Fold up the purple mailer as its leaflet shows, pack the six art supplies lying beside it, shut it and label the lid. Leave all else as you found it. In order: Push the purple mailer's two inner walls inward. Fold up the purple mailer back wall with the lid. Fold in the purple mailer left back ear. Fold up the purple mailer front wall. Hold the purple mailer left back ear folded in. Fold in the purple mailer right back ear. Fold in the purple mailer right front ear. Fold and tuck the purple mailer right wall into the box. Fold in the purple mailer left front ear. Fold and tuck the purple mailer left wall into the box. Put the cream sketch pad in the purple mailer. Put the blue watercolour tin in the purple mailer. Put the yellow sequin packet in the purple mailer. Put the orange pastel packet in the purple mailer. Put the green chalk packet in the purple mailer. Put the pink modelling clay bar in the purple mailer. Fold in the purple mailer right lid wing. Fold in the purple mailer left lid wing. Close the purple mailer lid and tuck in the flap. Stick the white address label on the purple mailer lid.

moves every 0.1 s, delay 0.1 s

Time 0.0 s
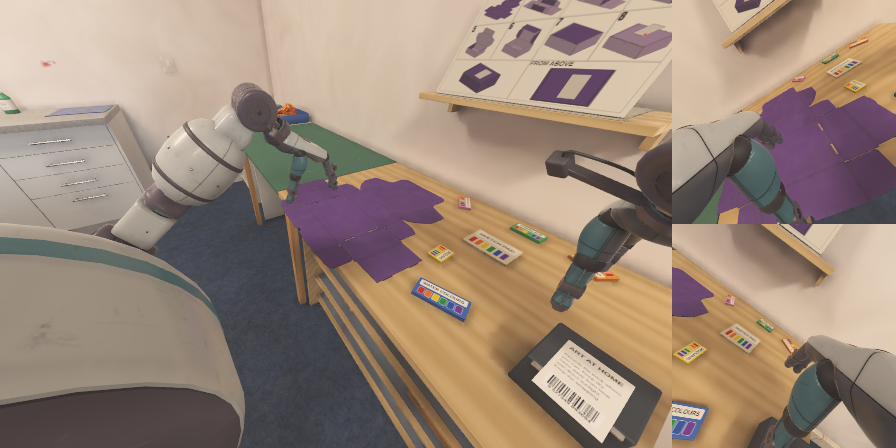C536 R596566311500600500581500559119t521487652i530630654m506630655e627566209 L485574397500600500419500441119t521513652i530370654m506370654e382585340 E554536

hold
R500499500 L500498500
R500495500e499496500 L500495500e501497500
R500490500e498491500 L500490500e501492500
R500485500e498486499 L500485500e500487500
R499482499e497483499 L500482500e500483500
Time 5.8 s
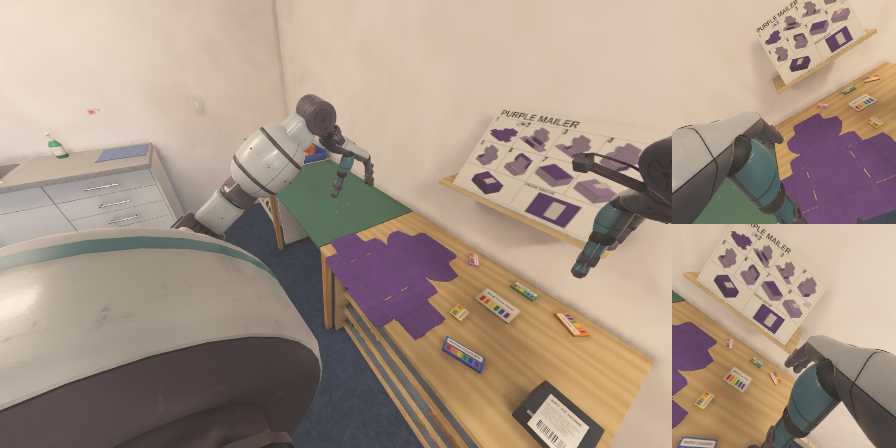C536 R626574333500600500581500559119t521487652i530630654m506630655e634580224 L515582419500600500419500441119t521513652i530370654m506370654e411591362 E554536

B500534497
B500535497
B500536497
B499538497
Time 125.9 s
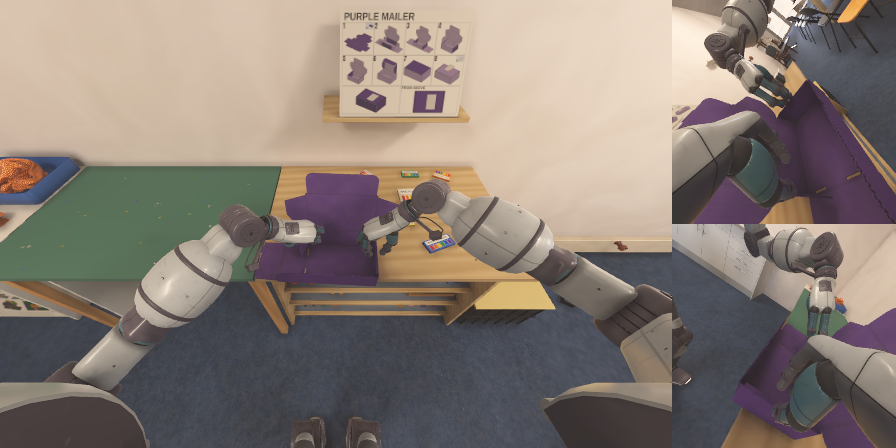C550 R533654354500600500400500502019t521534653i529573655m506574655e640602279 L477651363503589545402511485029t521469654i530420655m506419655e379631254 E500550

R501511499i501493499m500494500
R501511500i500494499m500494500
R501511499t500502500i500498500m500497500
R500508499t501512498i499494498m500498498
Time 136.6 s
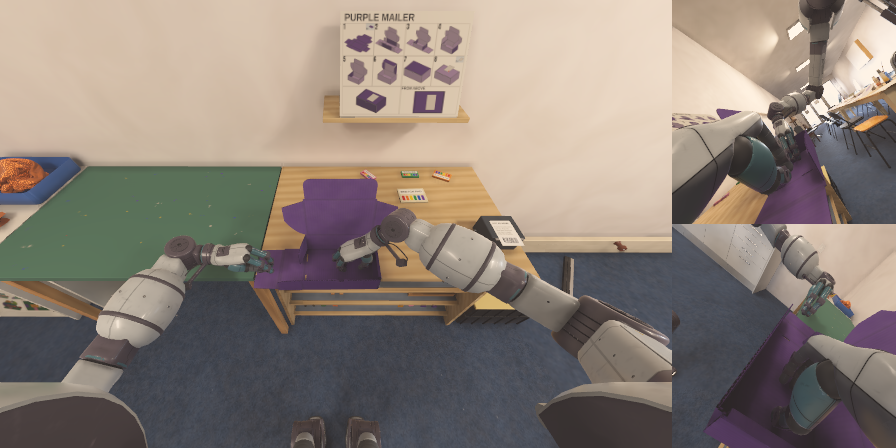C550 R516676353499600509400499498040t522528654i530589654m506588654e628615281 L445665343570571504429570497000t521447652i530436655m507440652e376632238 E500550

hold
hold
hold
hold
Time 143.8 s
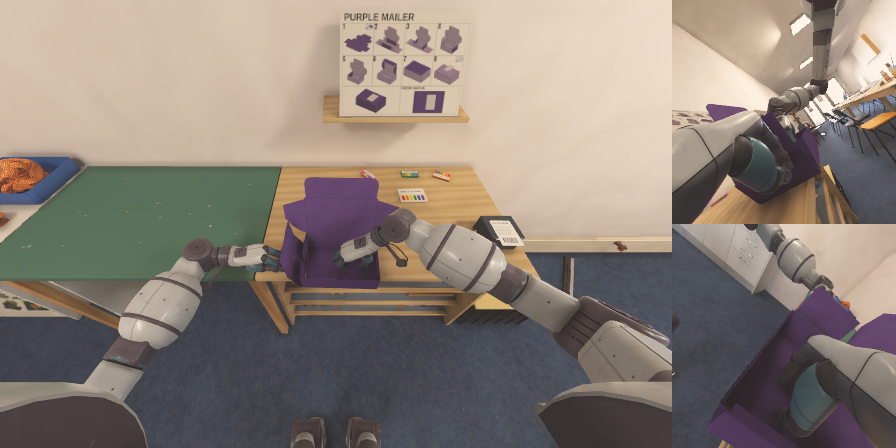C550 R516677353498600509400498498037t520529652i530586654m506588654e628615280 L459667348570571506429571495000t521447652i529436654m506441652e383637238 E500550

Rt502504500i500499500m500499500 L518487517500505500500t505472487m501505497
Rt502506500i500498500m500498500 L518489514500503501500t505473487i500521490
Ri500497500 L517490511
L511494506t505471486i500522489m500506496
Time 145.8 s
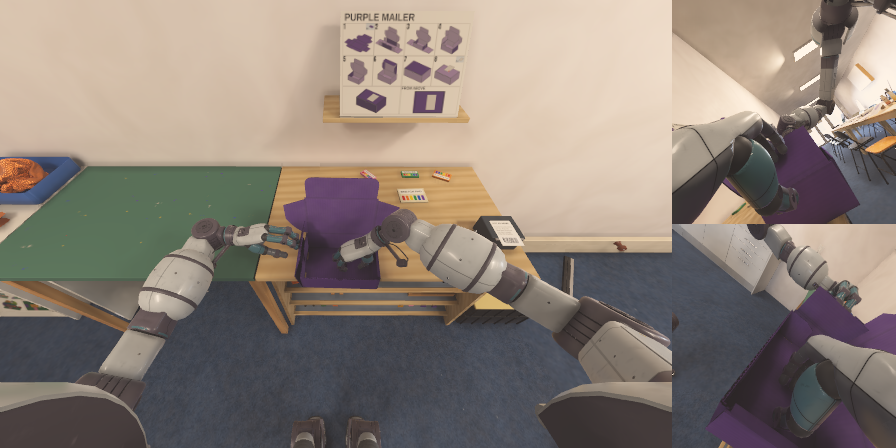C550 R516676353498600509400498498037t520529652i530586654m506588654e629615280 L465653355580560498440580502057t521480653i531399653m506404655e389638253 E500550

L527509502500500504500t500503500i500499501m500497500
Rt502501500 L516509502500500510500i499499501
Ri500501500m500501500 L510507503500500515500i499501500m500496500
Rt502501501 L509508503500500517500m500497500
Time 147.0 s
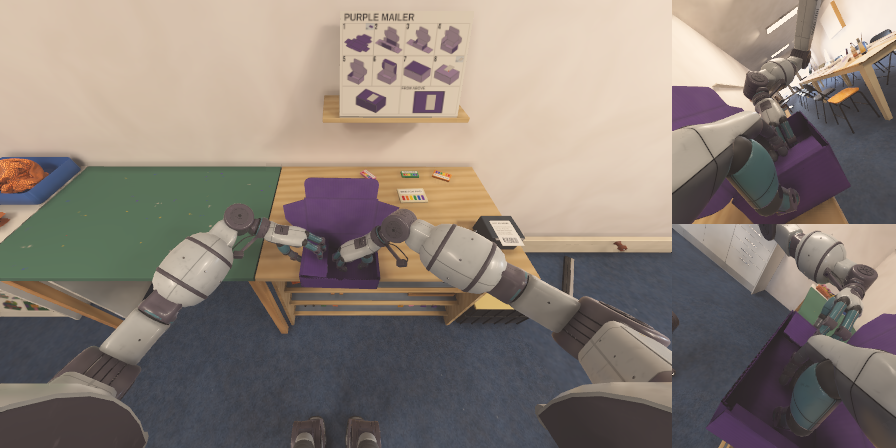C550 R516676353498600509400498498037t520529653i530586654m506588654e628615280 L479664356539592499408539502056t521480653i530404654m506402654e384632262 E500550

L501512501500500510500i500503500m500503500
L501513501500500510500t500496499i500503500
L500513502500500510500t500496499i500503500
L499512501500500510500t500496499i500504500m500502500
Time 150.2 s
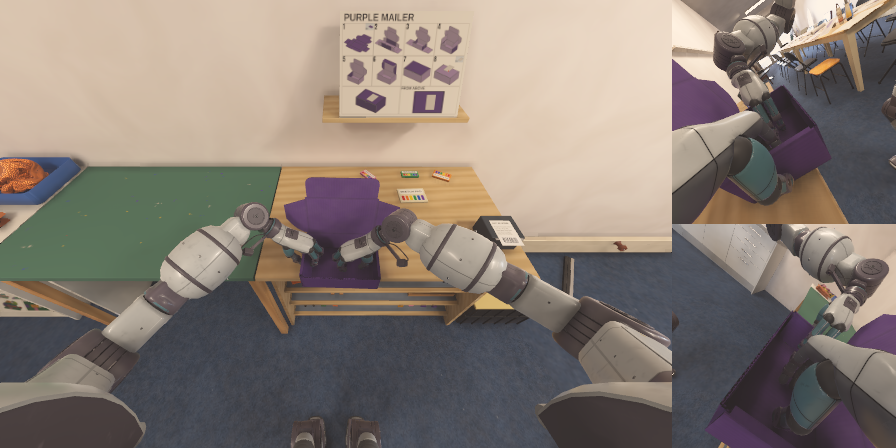C550 R516676353498600509400498498039t520528653i530588655m506588654e628615280 L475674357512599500401512502017t522457651i530420654m506419653e382628269 E500550

Rt507499501 Lt502483494i500516495m500507497
hold
L498503500t503482494i500516495m500507498
Lt503481493i499517495m500508498
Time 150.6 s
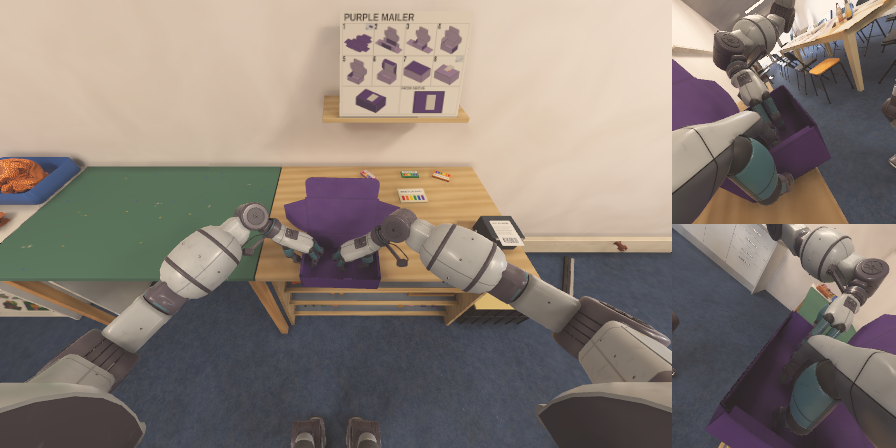C550 R516676353498600509400499498039t520528653i530588655m506588654e628615281 L475674356512599500401512502014t522456651i530421653m506420652e382628269 E500550

Rt508498501 Lt503480493i499518495m500508498
Lt503479492i499518494m500508497
Lt503478492m500508498
Lt504477492i500515495
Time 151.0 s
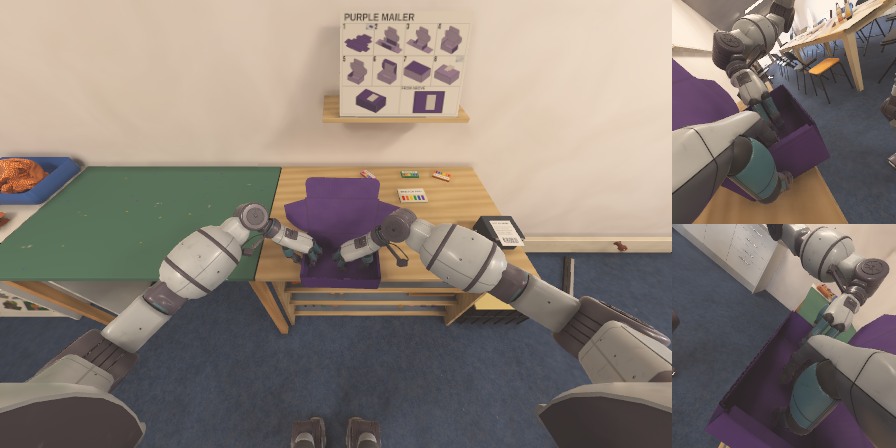C550 R516676353498600509400499498040t520528654i530588655m506588654e628615280 L474674356511599499401511502004t521452650i529428652m506427651e382628268 E500550

hold
Rt508499500i499502500 Lt504477491i500516494m501506498
L500502501500500497500i500517494m501507498
L499502500500500495500t504476491
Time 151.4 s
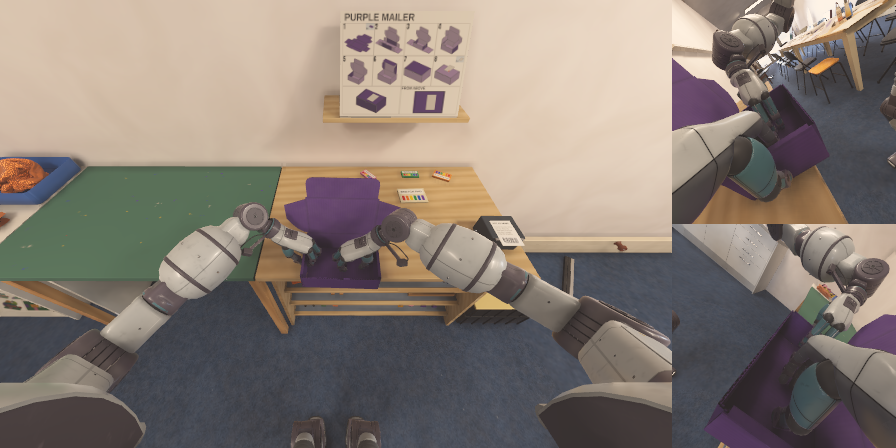C550 R516676353498600509400499498040t521528653i530588654m506588654e628615280 L474674356512599500401512502004t522452651i529428653m506427652e382628268 E500550

L499501500500500493500
L499501500500500493500t504476490i500518493m500508497
L499501501499500493500
Rt508499501 L499501501499500494500
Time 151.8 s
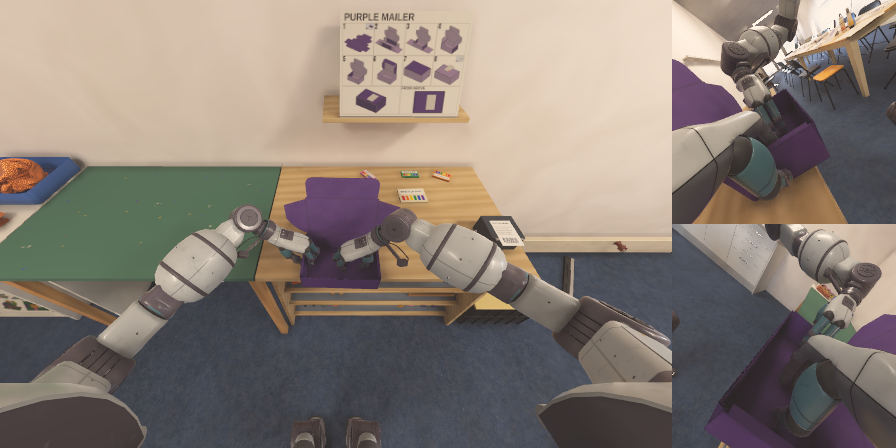C550 R516676353498600509400498498040t521528653i530588654m506588654e628615280 L474674356520598500402520502003t522451651i530427654m506426653e382629266 E500550

Ri500501500 Lm500510495
hold
L500500500
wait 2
Lt503480492i499517494m501509496
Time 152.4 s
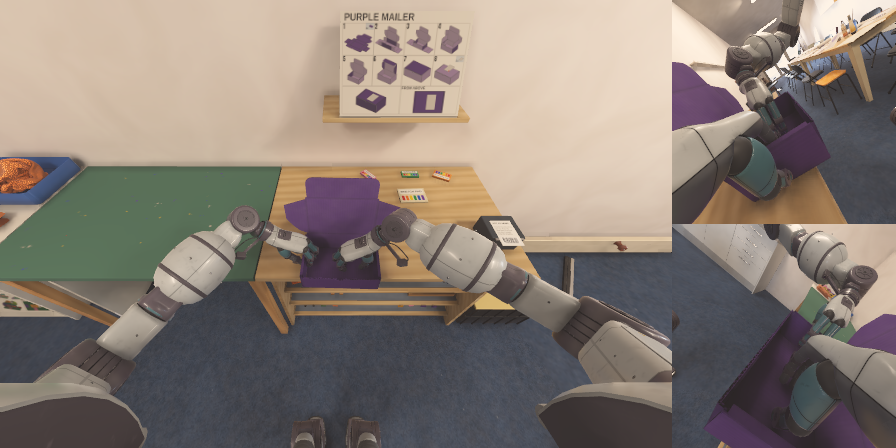C550 R516676353498600509400499498040t522528653i530589654m506588654e628615280 L474674356524597499403524502004t522451651i530427654m506426653e382629264 E500550

Lt501491497i499508497m500504498
Lt500501500i500500499m499500500
Rt508498502i500500501 Li500499500m500499500
Ri500499501 Lm500499500
Lt501500500i500499500
Lt500501500i500499500m500498500
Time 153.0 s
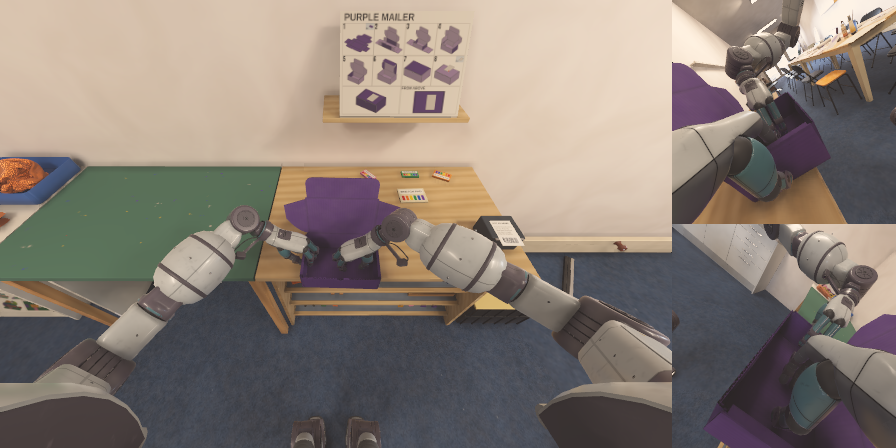C550 R516676353498600509400499498040t522528654i530588655m506588654e628615281 L474673356524597499403524502008t522453651i530425654m506424654e382629264 E500550

Lt500507500i500494499m500494499
Lt500513501i500492500m500492500
Ri500500499
Rt507498500 Lt500507501i500498501m500498501
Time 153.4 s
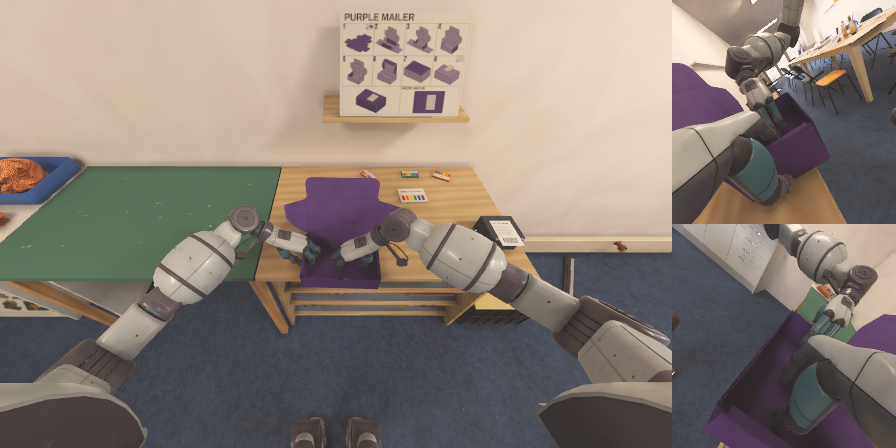C550 R516676353498600509400499498040t522528654i530588655m506588654e628615281 L474673356524597499403524502023t522461652i530418654m506418653e382629264 E500550

Lm500501501
Lt500501501
L502495501500501505500
L504487500500501512500
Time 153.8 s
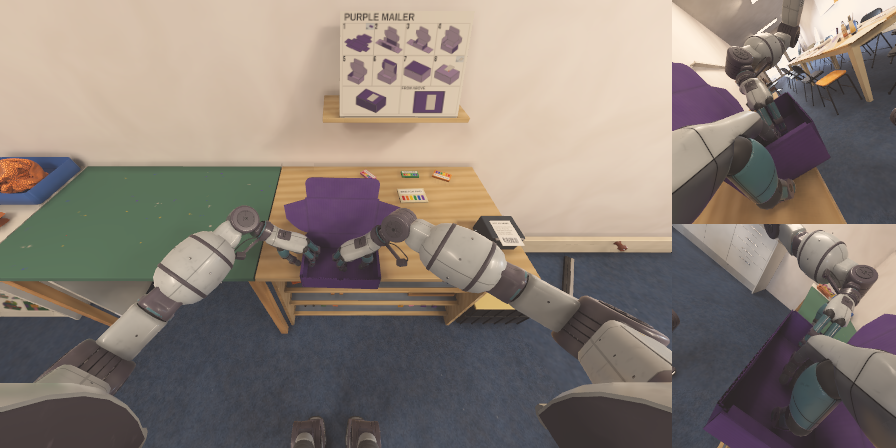C550 R516676353499600509400499498040t522528653i530588654m506588654e628615281 L474673356524597499403524502028t521466653i530418655m506417655e382629264 E500550

Ri500501501 L505479501501500516500
L504476500501500517500
L503468501500500512500
L502458502i500501500m500501500
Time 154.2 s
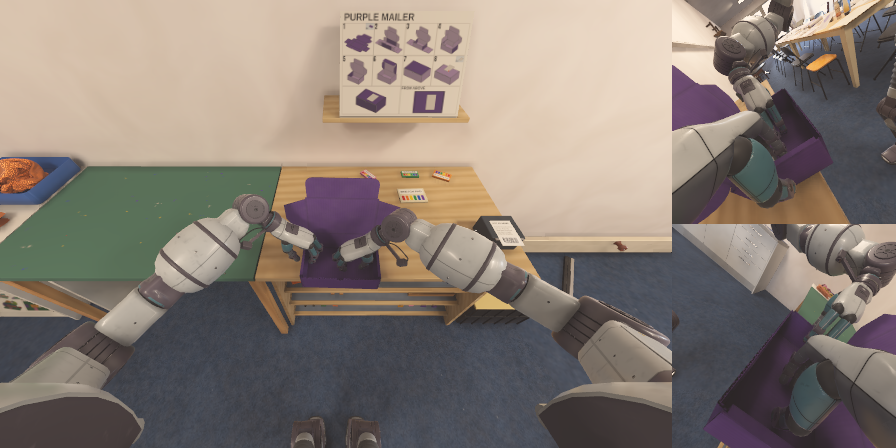C550 R516676353498600509400498498040t522528653i530587655m506588654e628615281 L474665356503600501400503503028t521466653i530418655m506418655e380625271 E500550

L500465502t500496500i500504500m500504500
Ri500502500 L499483500t500495500i500505500m500505500
L499498499i500505500m500505500
L498501500t500496500i500506500m500505500
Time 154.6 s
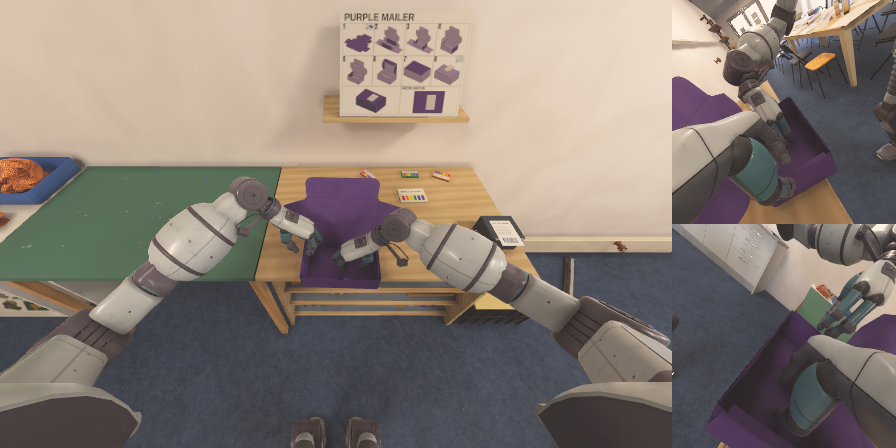C550 R516676353498600509400498498040t522528653i530587655m506588654e628615280 L474654356501600500400501503020t522463653i530422655m506422655e379621276 E500550

Ri501502500 L498501500t500496500i500505500m500505500
L498502500t500496500i500506500m500505500
L499505500t500496500i500506500m500505500
L499509500t500496500i500506500m500505500
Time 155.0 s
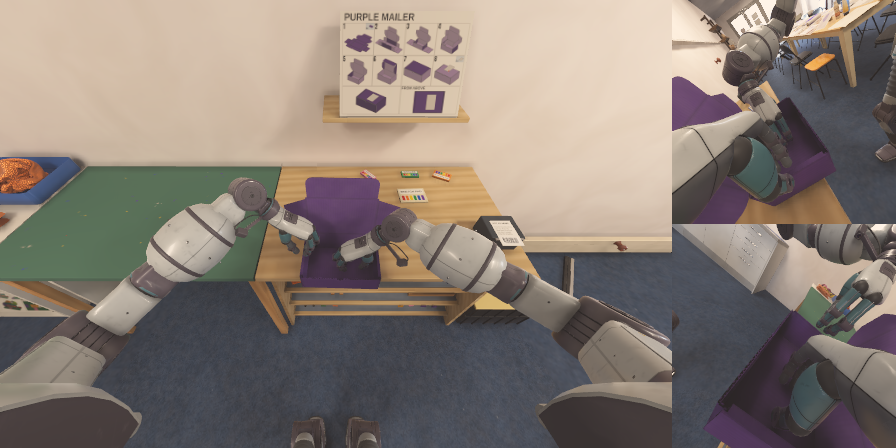C550 R516676353498600509400499498040t522528653i530588654m506588654e628615280 L473654355501600500400501503010t522458653i530428655m506428655e378621276 E500550

Rt506498502i500502501 L500512500t500496500i500506500m500505500
L501513500t500495500i500505500m500506500
L501510501t499495500
Lt499495500
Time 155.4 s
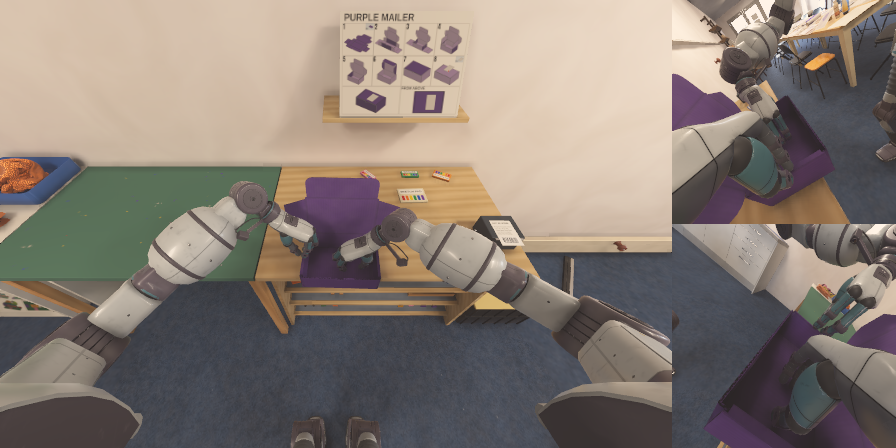C550 R516676354498600509400499498039t521529654i530589655m506588654e628615281 L474657355501600500400501503000t522453653i530436655m506436653e378622275 E500550

Rt507497501 L498510501t500498499i500501499m500499501
Rt507496501 Lt501488496i499506497m500502499
Rt507496500 Lt502480492i499512495m501505498
Lt504467485i498524490m501509496
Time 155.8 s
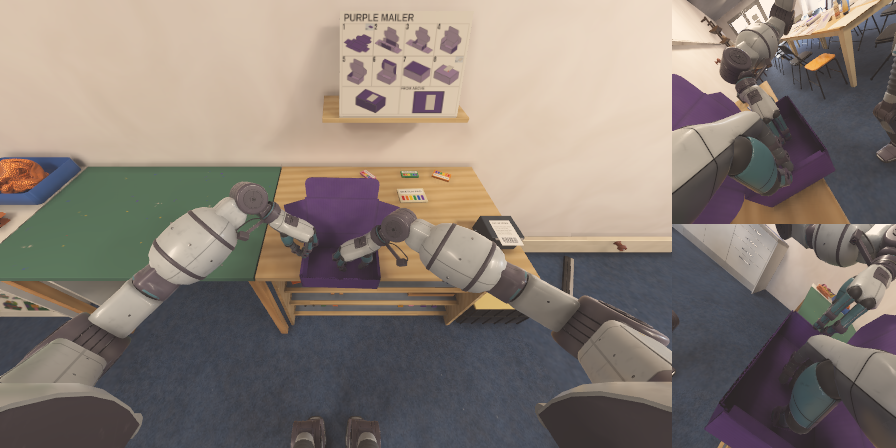C550 R516676354498600509400499498040t521529654i530589655m506588654e628615281 L474657355502600500400502503000t521450653i530436654m506438653e379622275 E500550

Ri499500500
Li499521489
Lt505470486i498523489
R501514498 Lt505473488i498521490m500506497
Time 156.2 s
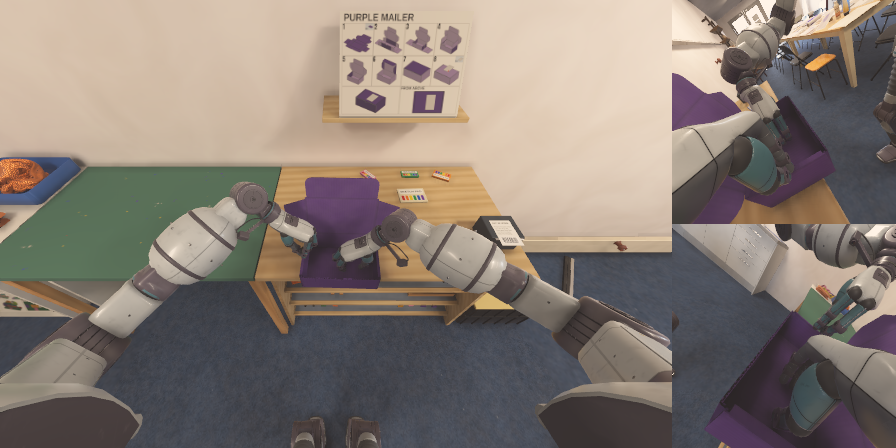C550 R516676353498600509400498498040t520528653i529588655m506588654e628615281 L474657355502600500400502503000t520448652i529438654m506440652e379622275 E500550

Rt508497501i501500500 Lt505472487
Lt505471487i499522490
Rt509497501 Lt505471486i498523489
Lt506470486m501507496
hold
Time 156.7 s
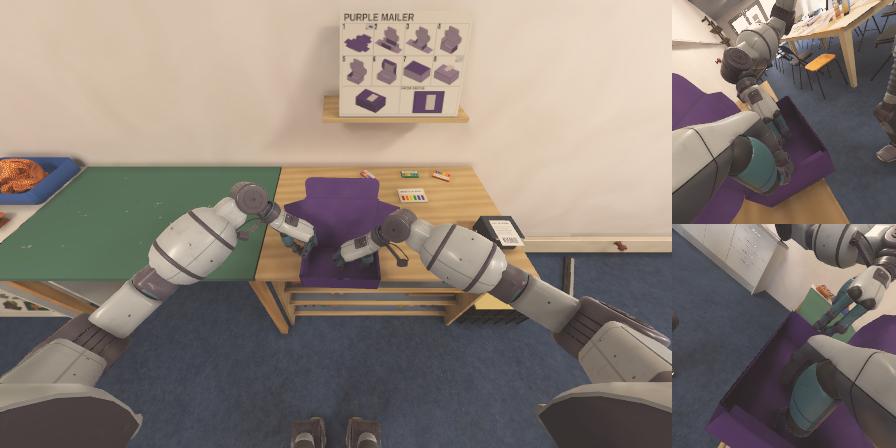C550 R516676353498600509400498498040t521528653i530589655m506588654e628615281 L474657355502600500400502503000t520448652i530438655m506441652e379622275 E500550

Rt509497502
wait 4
Rt509496501i500499499
hold
hold
Ri500500501
hold
hold
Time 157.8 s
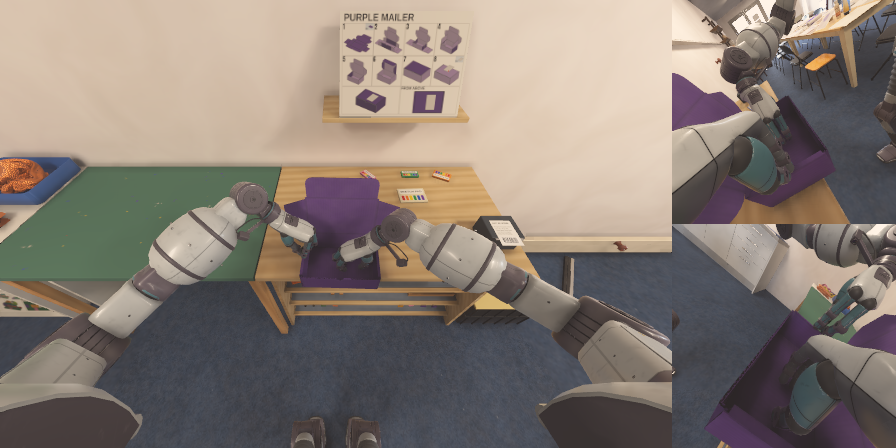C550 R516676353499600509400499498039t521528653i530588654m506588654e628615281 L474657355502600500400502503000t520447652i531438655m506441652e379622275 E500550

hold
Rt509496501i500501500
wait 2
Rt509495501 Lt505473488i498521490m501506497
Lt504477491i498518492m501504498
Ri499501500 Lt504481493i498515494m501503499
Lt504482493i499515494
Ri500502500 Lt504481492i499516493
Ri500502500 Lt504478492i499517493m500505498
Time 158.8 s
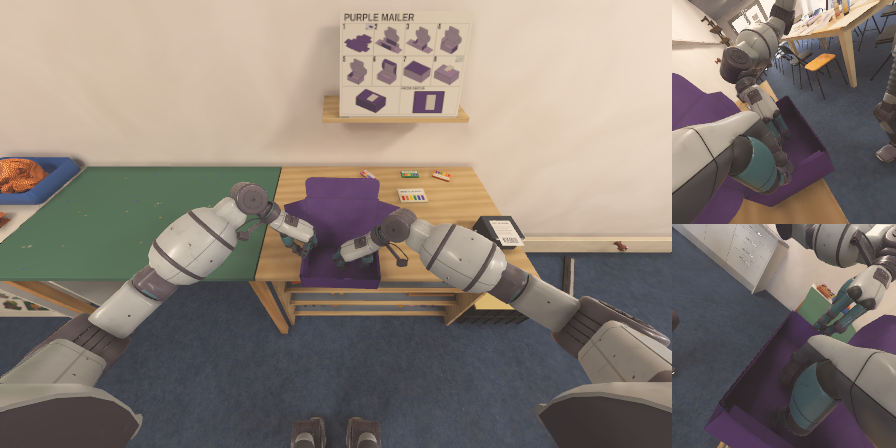C550 R516676353498600509400499498040t521528653i529588655m506588654e628615281 L474657355502600500400502503000t520449653i529438655m506440653e379622275 E500550

Lt504478491
Rt509495501 Lt504477490i498518492m500505497
Lt506474489i503519492
Lm501505497
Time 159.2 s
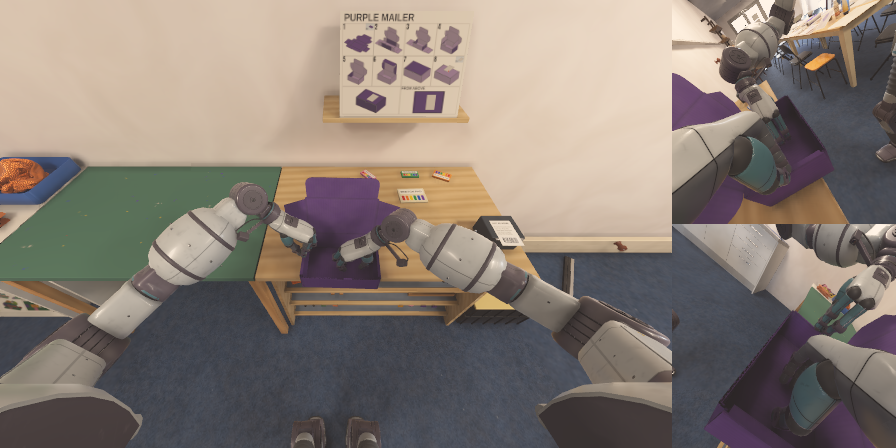C550 R516676354498600510400499498040t521528653i529589654m506588654e628615281 L474657355502600500400502503000t519449653i527438655m506441653e379622275 E500550

Lt504476490m501506497
Ri501500500 Lt504475489i495519491
Ri501499500 Lt504474489
Rt508494501 Lt505473488i496520490m501507496
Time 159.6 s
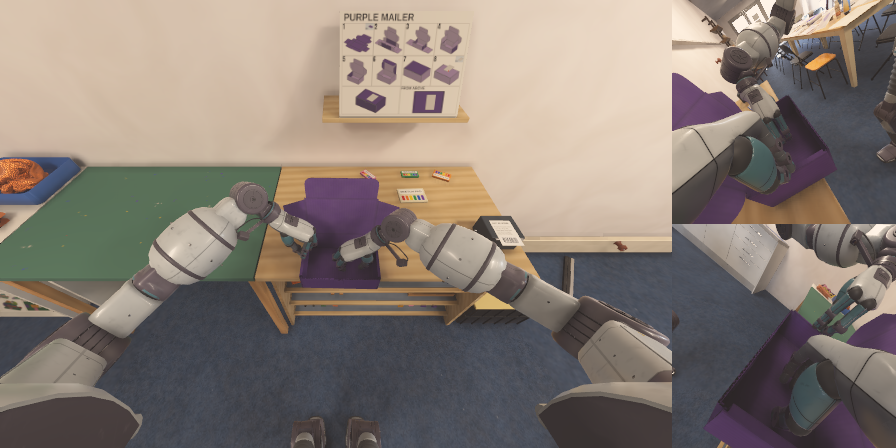C550 R516676353498600509400499498040t522528653i529589654m506588654e628615281 L474657355502600500400502503000t520447652i533439655m506440653e379622275 E500550

Li497521490
Lt506472487i497522490m501508496
Rt507495501 Lt506471486i498523489
Ri500499500 Lt506470486m500509495
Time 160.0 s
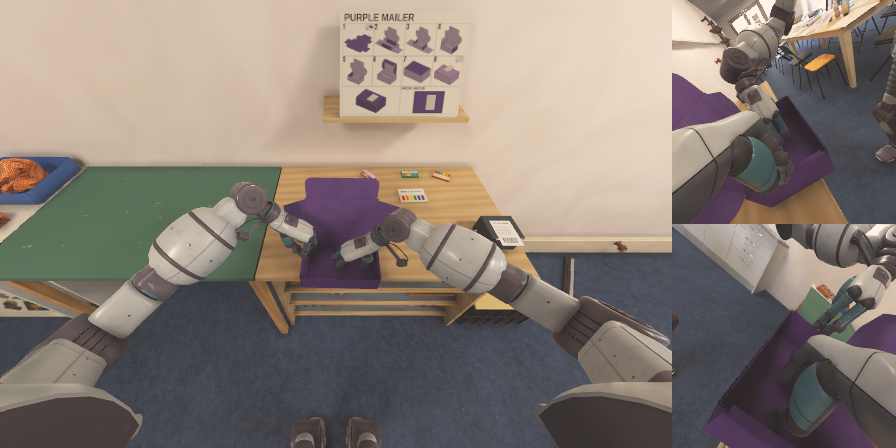C550 R516676354498600509400498498040t522527653i530589654m506588654e628615281 L474657355502600499400502503000t520447652i531439655m507439653e379622275 E500550

Li497523489
hold
Rt507495502
hold
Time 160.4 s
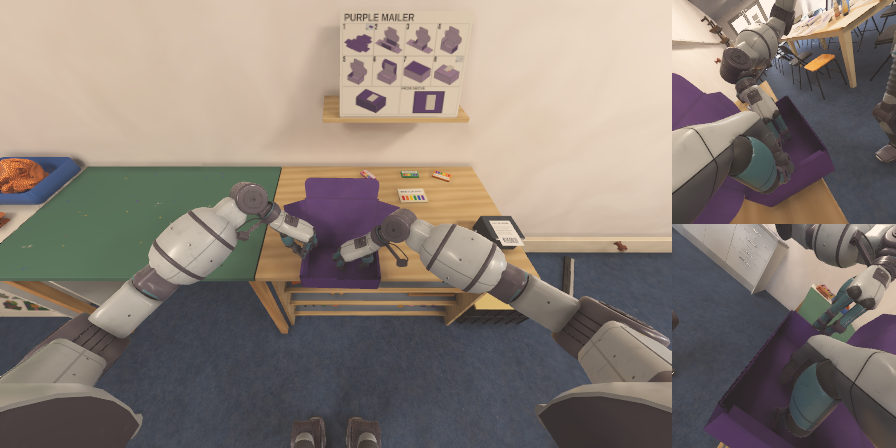C550 R516676353498600509400498498040t522527653i530589654m506588654e628615281 L474657355502600499400502503000t519446652i531439654m506440653e379622275 E500550

Ri500499501
hold
Rt506495501
Ri500501500
hold
Ri500502499
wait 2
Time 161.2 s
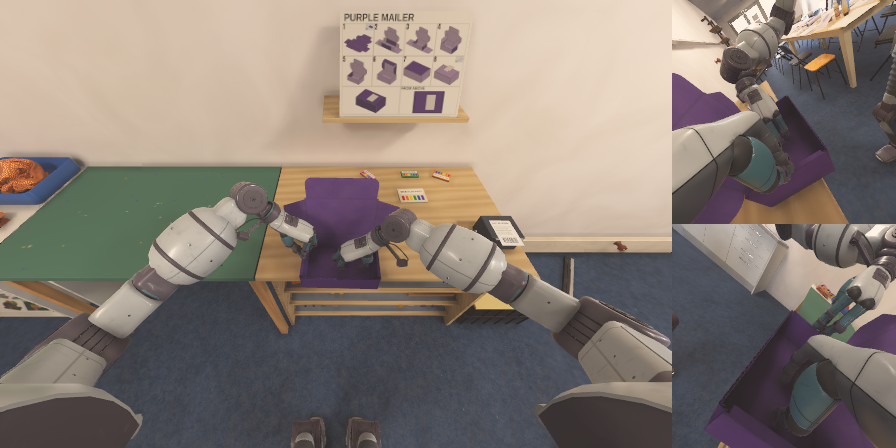C550 R516676353498600509400498498040t521528653i530588654m506588654e628615281 L474657355502600499400502503000t519446652i531439654m506440653e379622275 E500550

hold
Ri500499500
hold
hold
hold
Rt506494502i500500501
hold
hold
hold
hold
Rt505494501i500501500
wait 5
Rt505494501i500502500
hold
hold
Rt505494501
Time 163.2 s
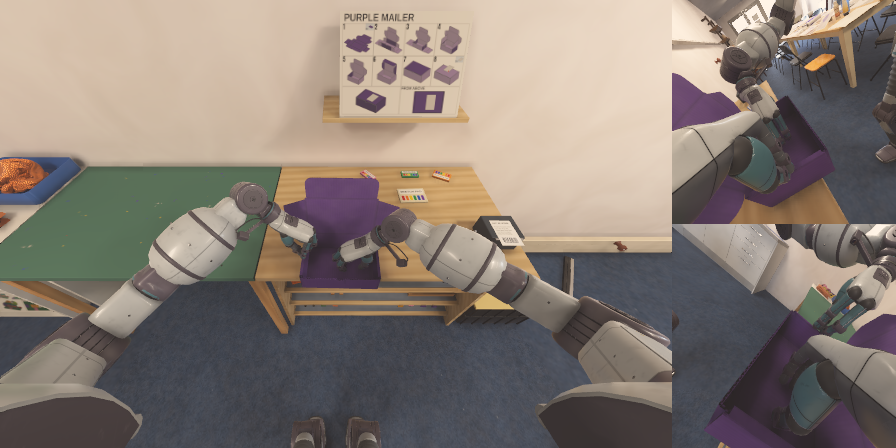C550 R516676353498600509400498498040t521528653i530588655m506588654e628615281 L474657355502600499400502503000t519446652i531439654m506440653e379622275 E500550

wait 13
Ri501502500
hold
hold
Ri500501500
hold
hold
Rt506495501
hold
Ri500500501
hold
hold
Ri499500500
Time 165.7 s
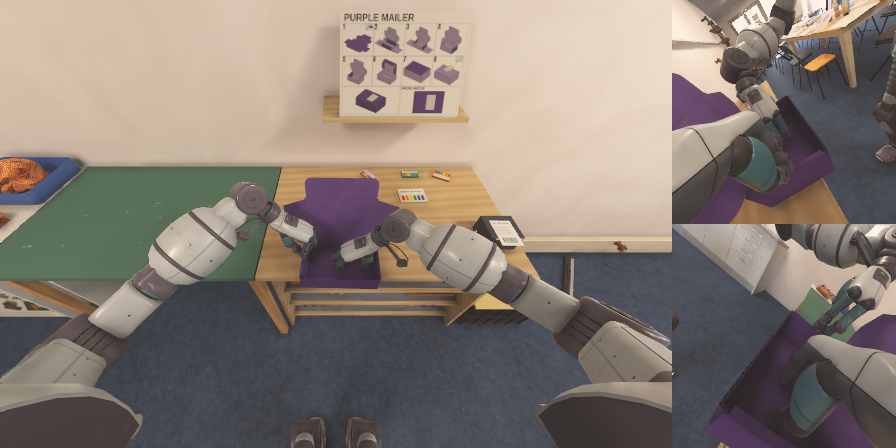C550 R516676353498600509400498498040t521527653i530588655m506588654e628615281 L474657355502600499400502503000t519446652i531439654m506440653e379622275 E500550

hold
hold
hold
Rt506496502
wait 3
Rt506496501
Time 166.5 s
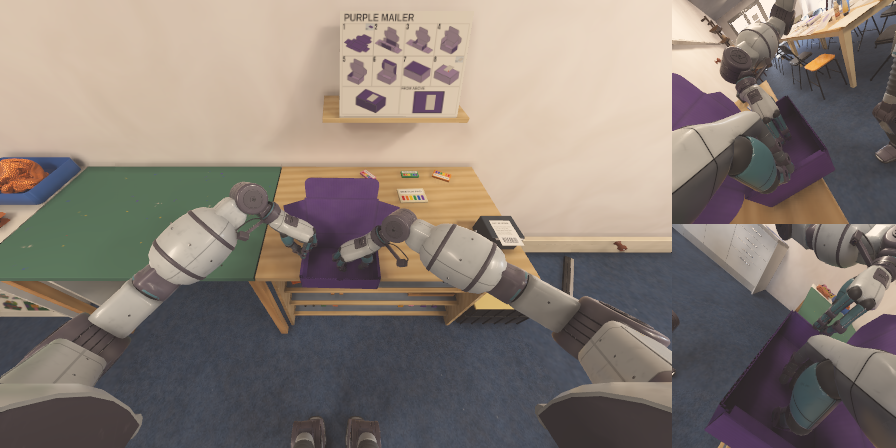C550 R516676353498600509400499498040t521528653i529588655m506588654e628615281 L474657355502600499400502503000t519446652i531439654m506440653e379622275 E500550

Ri501500500
hold
Rt506495501
hold
hold
hold
hold
hold
hold
hold
hold
Ri500499500
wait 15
Rt506496500
hold
hold
hold
hold
